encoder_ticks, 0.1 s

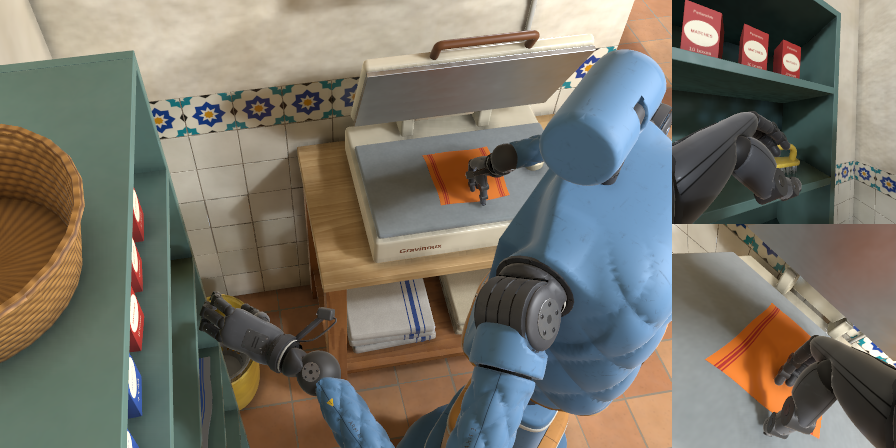R joints 3 55 -41 101 10 -65 93, 358 -413 17, -7 7 -100, 72 -69 -9, 44, tips 14 0 123, 24 56 124, 6 65 124, -15 76 121. L joints -31 58 24 128 1 -25 101, 465 422 398, 77 -38 -52, -64 -54 -55, 43, tips 17 -17 123, 26 -76 125, 6 -76 125, -15 -76 121. Torso joints 629. Camera -81 843 1431, 38 -51 -77, -82 -58 -1
2080,2671,1581,3200,2159,1305,3105,44,14,0,123,24,56,124,6,65,124,-15,76,121,1694,2708,2324,3503,2059,1759,3202,43,17,-17,123,26,-76,125,6,-76,125,-15,-76,121,629

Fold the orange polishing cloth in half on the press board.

2045,2663,1576,3244,2116,1273,3143,46,14,0,123,24,57,125,6,67,125,-15,76,121,1693,2708,2325,3504,2059,1759,3202,42,17,-16,123,26,-76,125,6,-77,125,-15,-76,121,628
